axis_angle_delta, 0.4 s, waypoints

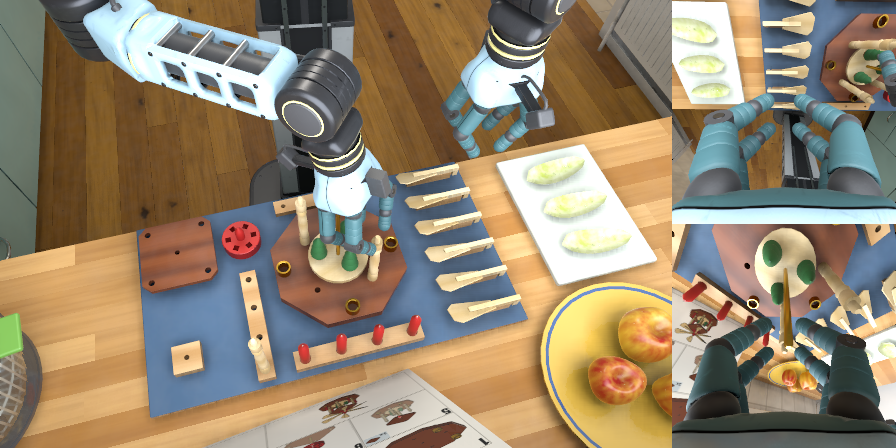R 556 56 157, 14 22 -96, -84 55 0, 23, tips 19 -20 131, 19 20 131, -19 20 131, -19 -20 131. L 470 212 230, 0 -1 -100, 18 -98 1, 20, tips 19 18 131, 19 -18 131, -19 -17 131, -19 18 131. Base. Camera 886 -4 738, -51 4 -86, 8 100 0

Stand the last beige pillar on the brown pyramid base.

right position: 0.1 0.3 2.5; thumb: 0.0 0.0 0.0; index: 0.0 0.0 0.0; middle: 0.0 0.0 0.0; ring: 0.0 0.0 0.0
left position: 0.0 0.0 0.0; gripper: 2.0; thumb: 0.0 0.0 0.0; index: 0.0 0.0 0.0; middle: 0.0 0.0 0.0; ring: 0.0 0.0 0.0
